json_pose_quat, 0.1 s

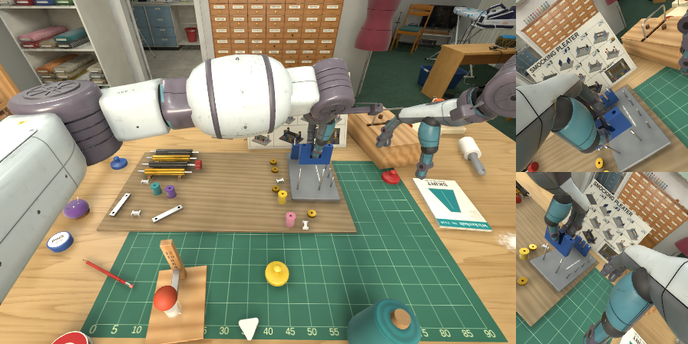R 657 -360 231, 1 0 -100, 96 27 1, 109, tips 21 -7 153, 34 123 155, 10 123 155. L 741 -167 191, 1 -1 -100, -100 9 -1, 9, tips 21 -42 153, 33 -73 154, 8 -71 155. Base. Head 0 41. Camera 193 -1 584, 75 0 -66, 0 -100 0
{"right": {"position": [0.657, -0.360, 0.231], "rotation": [0.003, 0.604, 0.797, 0.002], "gripper": 0.109, "thumb": [0.021, -0.007, 0.153], "index": [0.034, 0.123, 0.155], "middle": [0.010, 0.123, 0.155]}, "left": {"position": [0.741, -0.167, 0.191], "rotation": [0.001, -0.676, 0.737, -0.006], "gripper": 0.009, "thumb": [0.021, -0.042, 0.153], "index": [0.033, -0.073, 0.154], "middle": [0.008, -0.071, 0.155]}, "base": [0.000, 0.000, 0.000], "head": [0.000, 0.722]}

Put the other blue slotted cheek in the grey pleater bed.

{"right": {"position": [0.656, -0.359, 0.232], "thumb": [0.021, -0.006, 0.153], "index": [0.033, 0.122, 0.155]}, "left": {"position": [0.740, -0.169, 0.180], "rotation": [0.001, -0.682, 0.731, -0.003], "gripper": 0.000, "thumb": [0.023, -0.068, 0.143], "index": [0.031, -0.059, 0.149], "middle": [0.008, -0.058, 0.149]}, "head": [0.000, 0.724]}
